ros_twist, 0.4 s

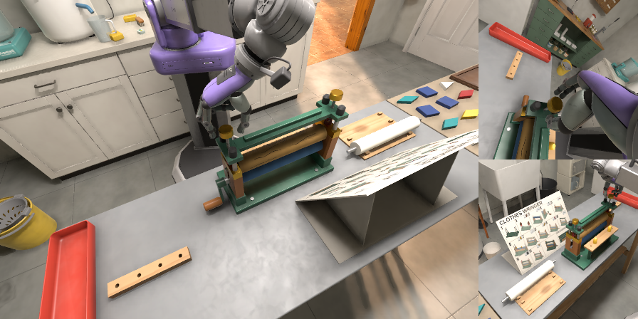R 640 198 278, 0 1 -100, 1 -100 -1, 46, tips 15 17 122, 23 78 123, 7 78 123, -9 31 78, -18 32 70. Base. Camera 991 240 586, -65 -4 -76, 2 100 -7

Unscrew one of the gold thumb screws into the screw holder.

twist: {linear: {x: -0.001, y: 0.001, z: 0.000}, angular: {x: 0.00, y: 0.00, z: -0.02}}
gripper: {position: 0.036}
thumb: {thumb_x: 0.000, thumb_y: 0.015, thumb_z: 0.000}
index: {index_x: 0.000, index_y: -0.017, index_z: 0.000}
middle: {middle_x: 0.000, middle_y: -0.018, middle_z: 0.001}
ring: {ring_x: 0.000, ring_y: 0.000, ring_z: 0.000}
little: {little_x: 0.000, little_y: 0.000, little_z: 0.000}
cmd_vel: {linear: {x: 0.000, y: 0.000}, angular: {z: 0.000}}
